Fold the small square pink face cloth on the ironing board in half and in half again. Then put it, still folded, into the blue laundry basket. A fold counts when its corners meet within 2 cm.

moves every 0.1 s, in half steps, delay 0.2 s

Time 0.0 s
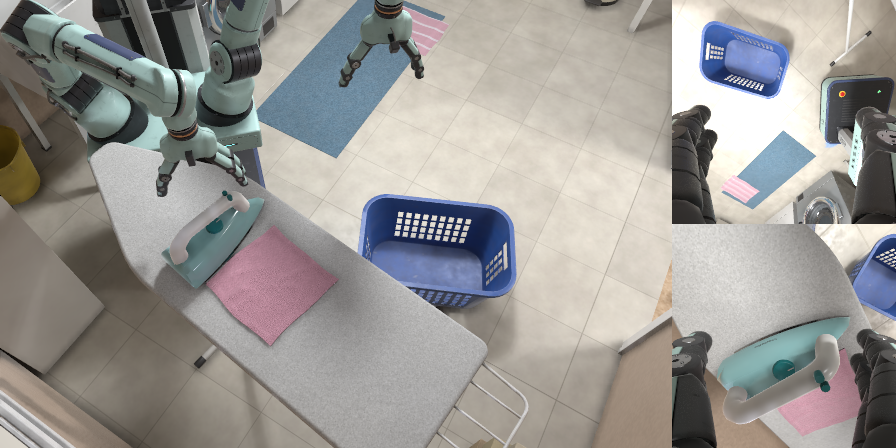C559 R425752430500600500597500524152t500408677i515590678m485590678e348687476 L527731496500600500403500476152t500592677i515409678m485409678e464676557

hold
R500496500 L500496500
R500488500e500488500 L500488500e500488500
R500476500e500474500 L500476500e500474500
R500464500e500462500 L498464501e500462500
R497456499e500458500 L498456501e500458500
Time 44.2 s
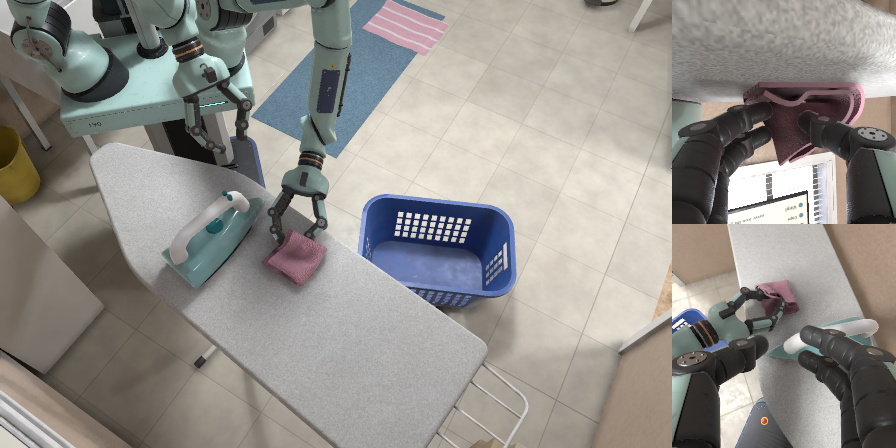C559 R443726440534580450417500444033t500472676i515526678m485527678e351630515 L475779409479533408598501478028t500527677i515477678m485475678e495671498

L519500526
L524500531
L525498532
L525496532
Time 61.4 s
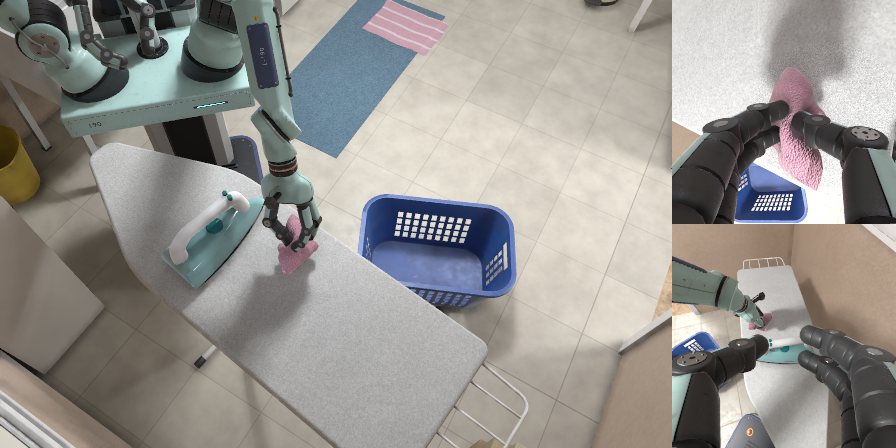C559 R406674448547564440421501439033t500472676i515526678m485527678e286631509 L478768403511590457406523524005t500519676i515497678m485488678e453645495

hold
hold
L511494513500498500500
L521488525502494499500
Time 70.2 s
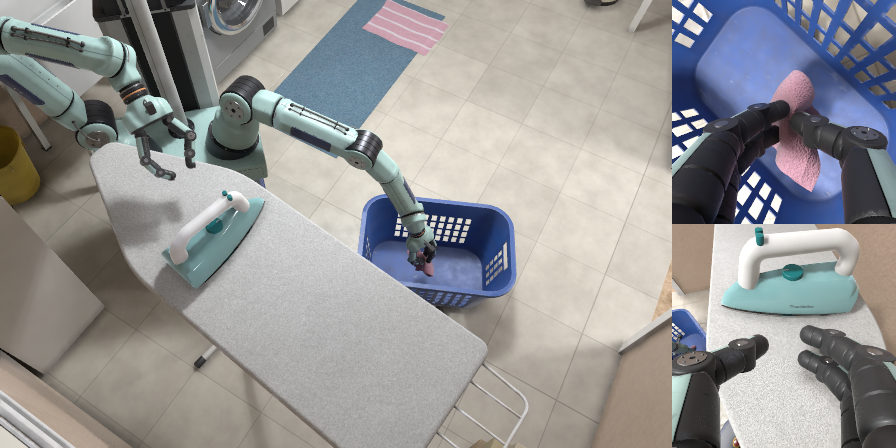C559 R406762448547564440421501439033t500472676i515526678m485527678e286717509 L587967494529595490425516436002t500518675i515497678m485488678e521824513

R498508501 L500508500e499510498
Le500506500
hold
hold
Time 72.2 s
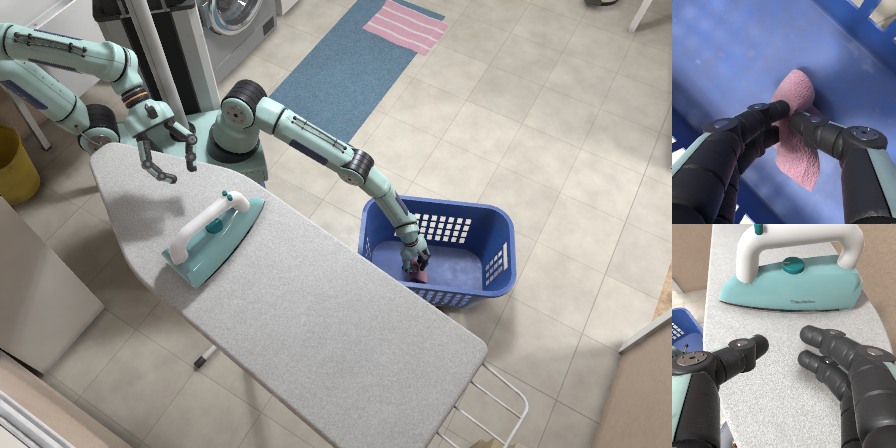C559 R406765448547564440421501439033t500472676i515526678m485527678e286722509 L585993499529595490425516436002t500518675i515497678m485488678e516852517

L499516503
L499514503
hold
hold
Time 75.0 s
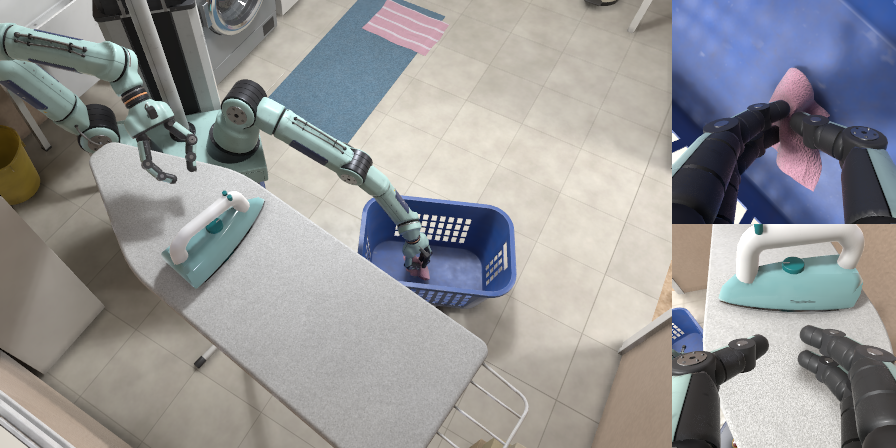C559 R406765448547564440421501439033t500472676i515526678m485527678e286722509 L587995503529595490425516436002t500518675i515497678m485488678e516857521

hold
L499502498
hold
hold
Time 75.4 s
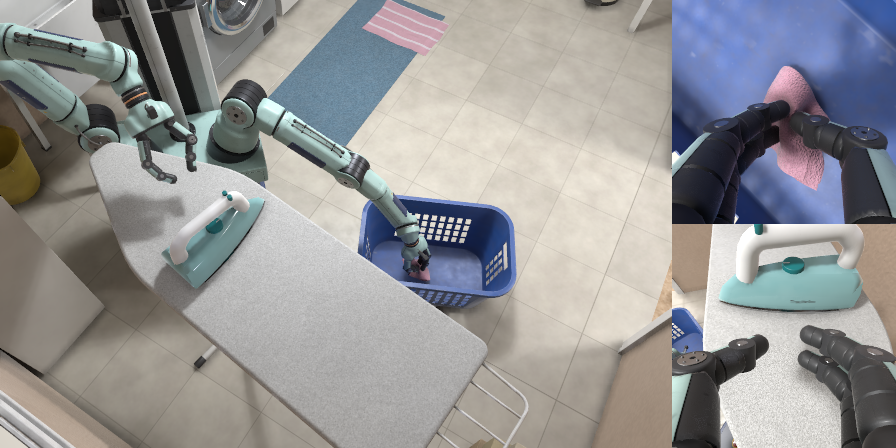C559 R406765448547564440421501439033t500472676i515526678m485527678e286722509 L587997502529595490425516436002t500518675i515497678m485488678e514861520

hold
L500498500
L500496500t500488495i500508495m500509496
L500494500498492501500t500506500i500485500m500490500
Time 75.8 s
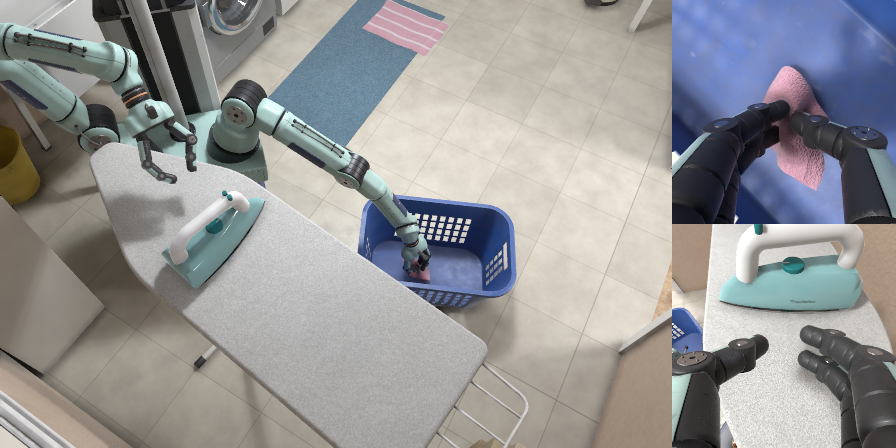C559 R406765448547564440421501439033t500472676i515526678m485527678e286722509 L587998502529595490425516436002t500518675i515497678m485488678e513861520

L502496499495482503500t500523501i500472500m500480500
L502496499493476503500t500526501i500466500m500473500
L501498502493476503500t500525501i500473500m500474500
L502498499494478501500t500511500i500481500m500484500
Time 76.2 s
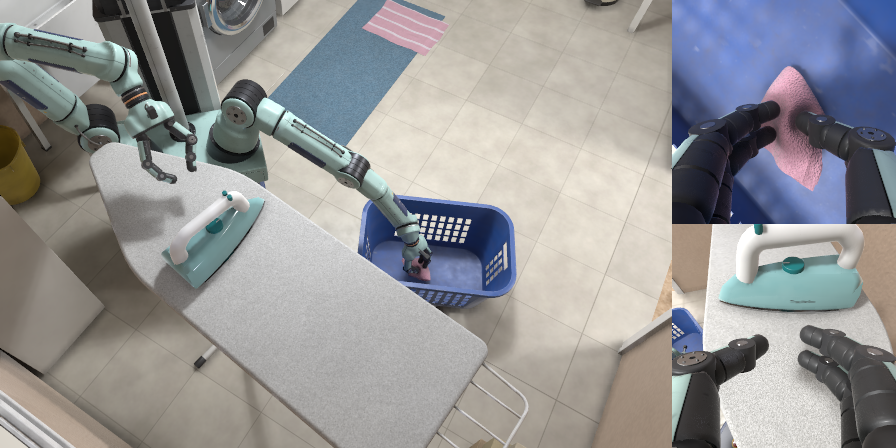C559 R406765448547564440421501439033t500472676i515526678m485527678e286722509 L587997502529595490430514430029t500530676i515481678m485476678e514860520

L500500500494480501500m500493500
L500500500496484502500t500499500i500495500m500499500
L500500500496488502500
L499500498496490502500
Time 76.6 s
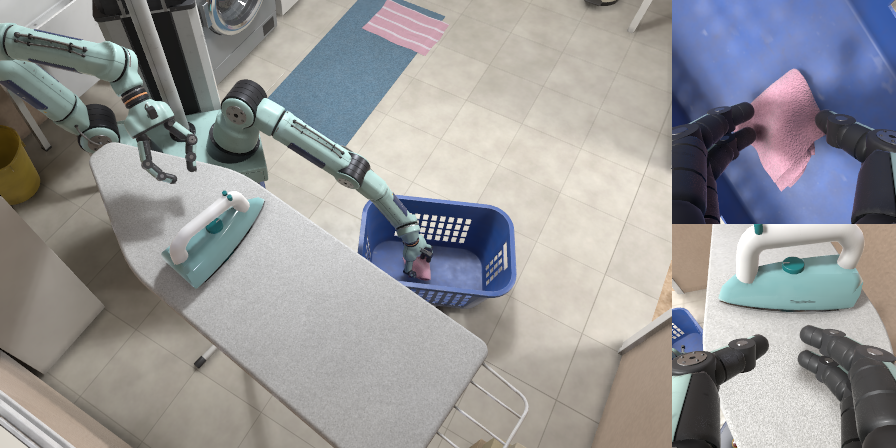C559 R406765448547564440421501439033t500472676i515526678m485527678e286722509 L587997502529595490442509419066t500546677i515458678m485456678e514860519

L500500500498492501500
L501500497498494501500
L501498497497494499500
L500488500
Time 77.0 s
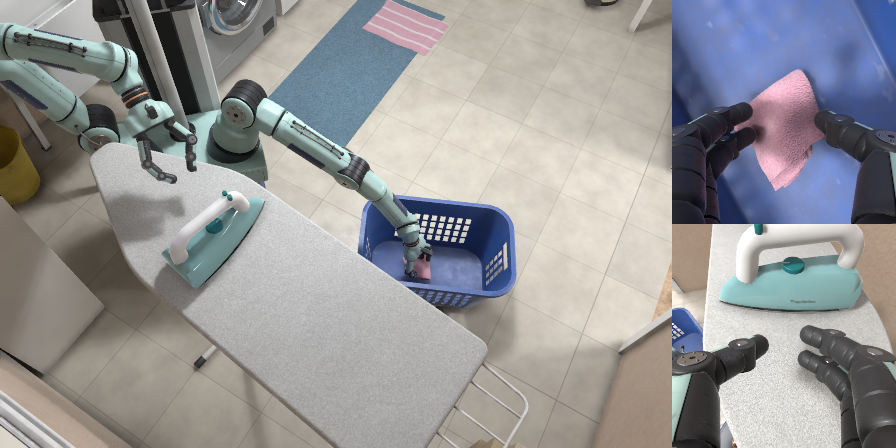C559 R406765448547564440421501439033t500472676i515526678m485527678e286722509 L587997502529595490448507415066t500545677i515457678m485456678e513860519

L500476500500498500500
L499466498
L499460498
L498452496
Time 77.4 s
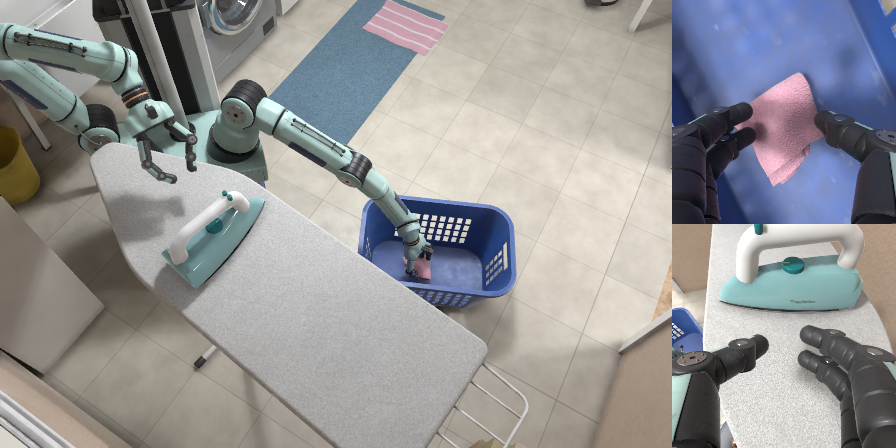C559 R406765448547564440421501439033t500472676i515526678m485527678e286722509 L587993501530595490451506413066t500545677i515457678m485456678e515856518

L497444495
L497434493
L496428491
L496434491
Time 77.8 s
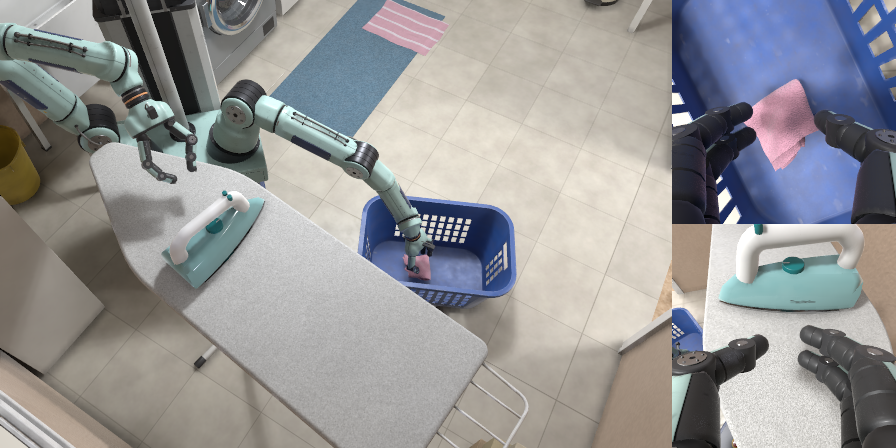C559 R406765448547564440421501439033t500472676i515526678m485527678e286722509 L587982500530595490451506413066t500545677i515457678m485456678e520843517

L496448491
L498472496
hold
hold
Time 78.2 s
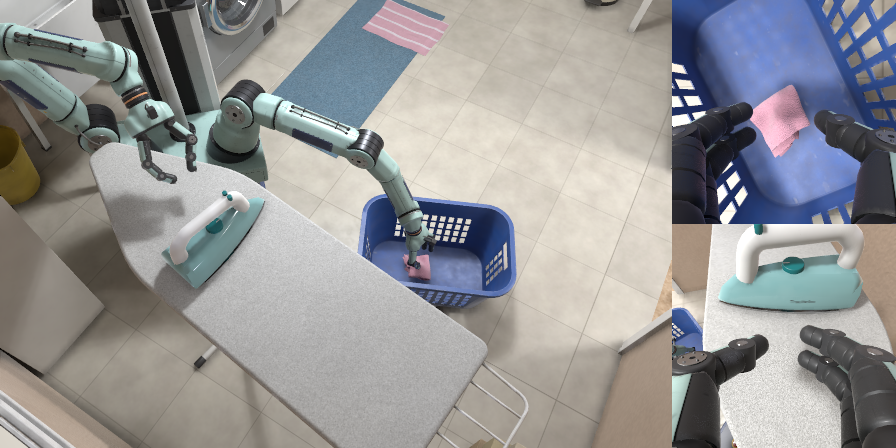C559 R406765448547564440421501439033t500472676i515526678m485527678e286722509 L586969498530595490450506413066t500545677i515457678m485456678e522827515

hold
L490504503501498502500t500498500i500502500m500502500
L478508506500496504500t500495500i500505500m500505500
L466514512500494504500t500491500i500509500m500509500
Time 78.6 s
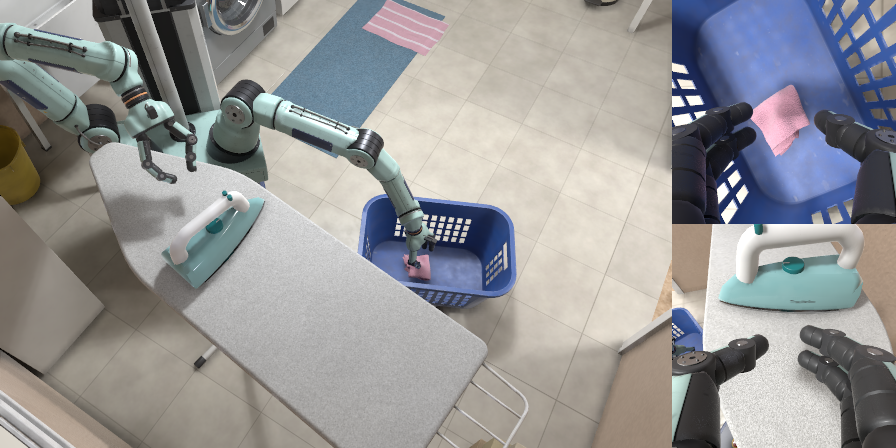C559 R406765448547564440421501439033t500472676i515526678m485527678e286722509 L586969499529595490451506413066t500545677i515457678m485456678e522826515

L459516516501492506500t500489500i500511500m500511500
L453520518503490507500t500489500i500512500m500512500
L453520518503490507500t500497499i500502499m500502499
L455524517502490508500t500491497i500507498m500507498
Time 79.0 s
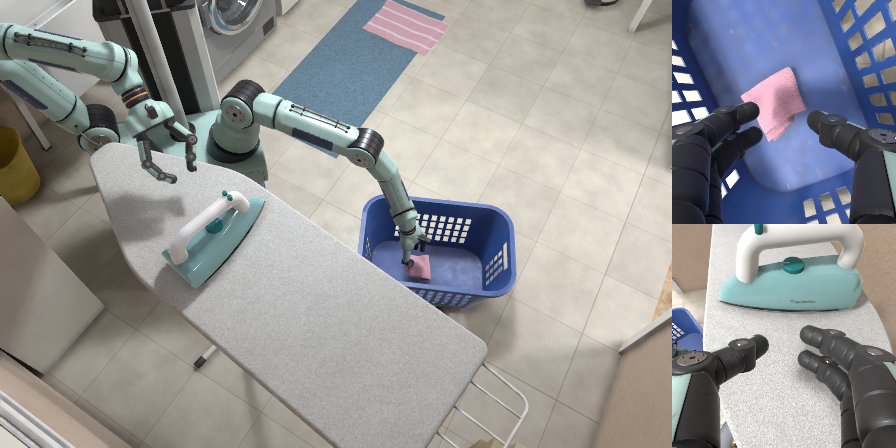C559 R406765448547564440421501439033t500472676i515526678m485527678e286722509 L578972501526596492455505411047t500535677i515466678m485466678e522825515

L459528516501490506500t500498500i500502500m500502500
L460534513503492505500t500499500i500501500m500501500
L462538514503492505500t500493499i500506499m500506499
L466540512503492505500t500499501i500501501m500501501
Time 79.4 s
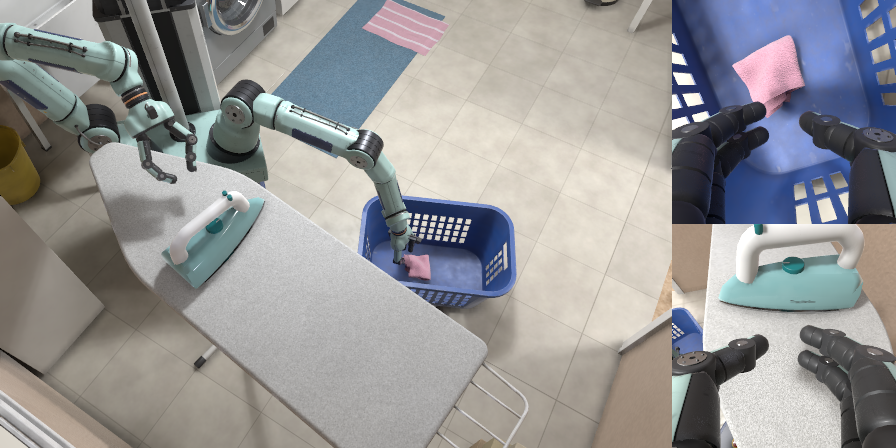C559 R406765448547564440421501439033t500472676i515526678m485527678e286722509 L568978505521598495462504408034t500528675i515472677m485472677e522827515

L469538513502492504500t500497500i500502500m500503500
L473530509500494504500t500492498i500507499m500507499
L481522507t500502500i500500501m500500501
L490512503501498502500t500503501i500499501m500499501
